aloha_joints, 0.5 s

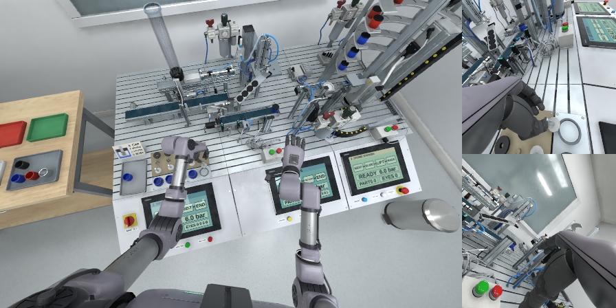R joints -9 6 115 164 35 -167, 524 -217 211, 56 -21 -80, 82 -2 58, 96, tips 15 -12 123, 26 105 124, 5 106 125, -16 106 122, -40 102 103. L joints 13 -1 84 23 -82 -32, 483 188 75, -27 -6 -96, -79 59 19, 17, tips 15 -32 124, 22 -64 126, 5 -63 125, -11 -40 65, -27 -38 59. Torso joints 599. Base. Camera 216 6 886, 36 4 -93, 11 -99 0
[0.232, -0.019, 1.471, 0.394, -1.433, -0.551, 0.18, 0.015, -0.032, 0.124, 0.022, -0.064, 0.126, 0.005, -0.063, 0.125, -0.011, -0.040, 0.065, -0.027, -0.038, 0.059, -0.153, 0.097, 1.999, 2.854, 0.615, -2.923, 1.00, 0.015, -0.012, 0.123, 0.026, 0.105, 0.124, 0.005, 0.106, 0.125, -0.016, 0.106, 0.122, -0.040, 0.102, 0.103, 0.599, 0.000, 0.000, 0.000]

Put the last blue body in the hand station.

[0.236, -0.019, 1.458, 0.395, -1.424, -0.554, 0.21, 0.015, -0.029, 0.125, 0.022, -0.064, 0.126, 0.005, -0.065, 0.126, -0.011, -0.040, 0.065, -0.027, -0.038, 0.059, -0.153, 0.098, 1.999, 2.857, 0.615, -2.923, 1.00, 0.015, -0.012, 0.123, 0.026, 0.105, 0.124, 0.005, 0.106, 0.125, -0.016, 0.106, 0.122, -0.040, 0.102, 0.103, 0.599, 0.000, 0.000, 0.000]
